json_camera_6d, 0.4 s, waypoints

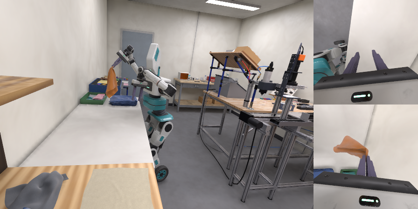R -442 -391 1606, -64 75 -16, -63 -64 -45, 4. L -181 -45 1382, -24 94 23, -82 -7 -57, 50. Base. Camera 1455, 9 -95 -29
{"right": {"position": [-0.442, -0.391, 1.606], "rotation": [0.437, 0.186, -0.880, -0.628, -0.637, -0.446], "gripper": 0.004}, "left": {"position": [-0.181, -0.045, 1.382], "rotation": [0.519, 0.323, -0.792, -0.822, -0.069, -0.566], "gripper": 0.050}, "base": [0.000, 0.000, 0.000]}

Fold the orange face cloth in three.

{"right": {"position": [-0.450, -0.379, 1.608], "rotation": [0.232, 0.188, -0.954, -0.670, -0.680, -0.297], "gripper": 0.000}, "left": {"position": [-0.227, -0.051, 1.407], "rotation": [0.512, 0.476, -0.714, -0.762, -0.131, -0.634], "gripper": 0.046}, "base": [0.000, 0.000, 0.000]}
